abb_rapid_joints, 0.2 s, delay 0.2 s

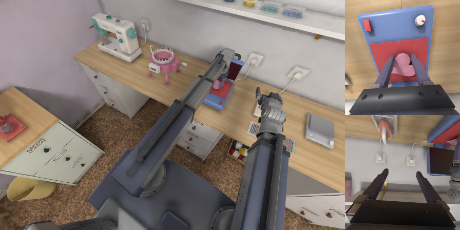R joints -3 -1 13 2 -21 -2, 693 -125 238, 93 7 -36, -7 100 0, 80. L joints -3 157 141 0 -89 2, 758 138 83, 1 0 -100, 2 100 0, 48. Torso joints 637. Camera 34 43 775, 45 28 -85, 52 -85 0
T_ROB_R: MoveAbsJ [-3.5,-0.7,12.9,1.7,-20.7,-1.6], vmax, fine, tool0;
T_ROB_R: g_MoveTo 80.0;
T_ROB_L: MoveAbsJ [-3.0,156.8,141.2,-0.1,-89.2,2.1], vmax, fine, tool0;
T_ROB_L: g_MoveTo 47.6;
Set_torso [637.0];

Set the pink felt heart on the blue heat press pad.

T_ROB_R: MoveAbsJ [-3.5,0.0,11.8,1.6,-20.7,-1.4], vmax, fine, tool0;
T_ROB_L: MoveAbsJ [-2.9,156.9,141.4,-0.1,-89.2,2.0], vmax, fine, tool0;
T_ROB_L: g_MoveTo 45.9;
Set_torso [628.6];
